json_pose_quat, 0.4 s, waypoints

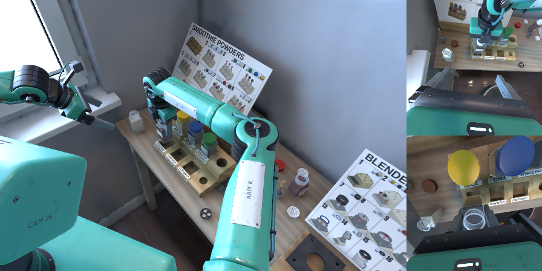R 625 137 922, 0 0 -100, -50 -87 0, 46. L 490 262 1066, 50 -37 -79, -60 -80 0, 110. Base. Camera 64 -219 1624, 62 22 -75, 36 -93 2
{"right": {"position": [0.625, 0.137, 0.922], "rotation": [0.002, -0.967, 0.256, 0.000], "gripper": 0.046}, "left": {"position": [0.490, 0.262, 1.066], "rotation": [0.104, 0.897, -0.296, 0.311], "gripper": 0.110}, "base": [0.000, 0.000, 0.000]}

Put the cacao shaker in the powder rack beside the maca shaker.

{"right": {"position": [0.627, 0.138, 0.903], "rotation": [0.001, -0.968, 0.251, 0.001], "gripper": 0.040}, "left": {"position": [0.490, 0.261, 1.066]}}
